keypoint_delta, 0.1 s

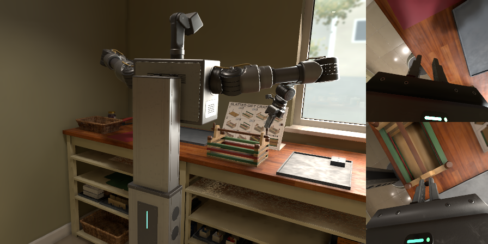R 464 302 1508, -27 91 30, 74 0 67, 11. L -240 303 1877, 0 100 0, 96 0 28, 29. Base. Camera 515, 1 19 98, 100 -3 0

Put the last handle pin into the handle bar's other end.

R501503500507499508491499493 L500500500 B500500500
